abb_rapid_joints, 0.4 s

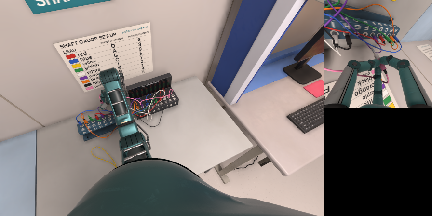R joints -12 35 88 -4 -110 -73, 596 181 1073, 25 62 -74, -4 78 63, 4, tips 0 -4 146, 12 7 151, -12 7 151. Torso joints 806. Base. Camera 101 -14 1689, 55 -11 -83, -20 -98 0
MoveAbsJ [-11.5,34.7,87.5,-4.2,-109.8,-72.8], vmax, fine, tool0;
g_MoveTo 4.2;
Set_thumb [0.0,-3.8,146.3];
Set_index [11.8,6.8,150.9];
Set_middle [-11.9,6.9,150.6];
Set_torso [805.8];
Set_base [0.0,0.0,0.0];

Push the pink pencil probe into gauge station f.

MoveAbsJ [-11.4,33.8,83.3,-3.1,-105.4,-70.9], vmax, fine, tool0;
g_MoveTo 0.0;
Set_thumb [0.0,-2.2,145.9];
Set_index [-4.2,-2.2,141.9];
Set_middle [4.1,-2.1,141.6];
